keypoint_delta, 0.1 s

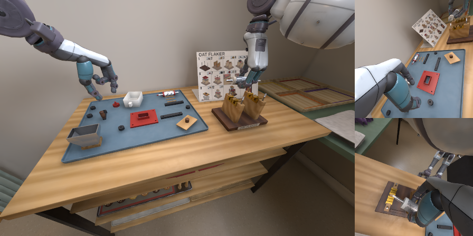R 292 192 517, -1 90 44, -2 44 -90, 28, tips 21 35 153, 30 83 155, 6 84 155. L -262 194 398, 0 100 0, -41 0 -91, 25, tips 21 -27 153, 22 -89 155, 9 -54 93. Camera 399, 0 62 78, 100 0 0

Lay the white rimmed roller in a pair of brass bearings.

R513507496490503491496492518t503535488i499477493m500488496 L500500499501499505497499497t500500500i499500500m500500500
